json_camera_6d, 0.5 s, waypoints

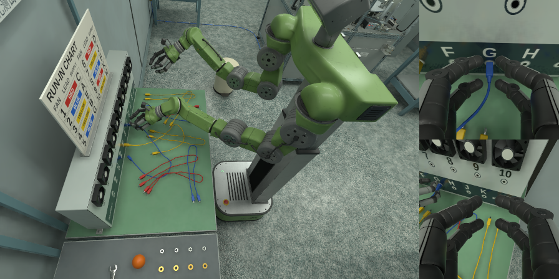R -289 -382 1097, -81 54 20, -40 -78 47, 15, tips 18 -16 146, 18 16 146, -18 16 146, -18 -16 146. L -385 -89 1062, -91 29 31, -7 -83 56, 15, tips 18 15 147, 18 -16 147, -18 -16 147, -18 16 147. Base. Camera 941, 11 -56 -82
{"right": {"position": [-0.289, -0.382, 1.097], "rotation": [-0.417, -0.304, -0.857, -0.404, -0.782, 0.474], "gripper": 0.015, "thumb": [0.018, -0.016, 0.146], "index": [0.018, 0.016, 0.146], "middle": [-0.018, 0.016, 0.146], "ring": [-0.018, -0.016, 0.146]}, "left": {"position": [-0.385, -0.089, 1.062], "rotation": [-0.415, -0.482, -0.771, -0.070, -0.828, 0.556], "gripper": 0.015, "thumb": [0.018, 0.015, 0.147], "index": [0.018, -0.016, 0.147], "middle": [-0.018, -0.016, 0.147], "ring": [-0.018, 0.016, 0.147]}, "base": [0.000, 0.000, 0.000]}

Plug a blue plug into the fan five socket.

{"right": {"position": [-0.288, -0.382, 1.096], "rotation": [-0.416, -0.304, -0.857, -0.404, -0.783, 0.474], "gripper": 0.016, "thumb": [0.018, -0.016, 0.146], "index": [0.018, 0.016, 0.146], "middle": [-0.018, 0.016, 0.146], "ring": [-0.018, -0.016, 0.147]}, "left": {"position": [-0.311, -0.097, 0.986], "rotation": [-0.444, -0.474, -0.761, -0.066, -0.829, 0.555], "gripper": 0.015, "thumb": [0.018, 0.015, 0.146], "index": [0.018, -0.016, 0.146], "middle": [-0.018, -0.015, 0.146], "ring": [-0.018, 0.016, 0.147]}, "base": [0.000, 0.000, 0.000]}
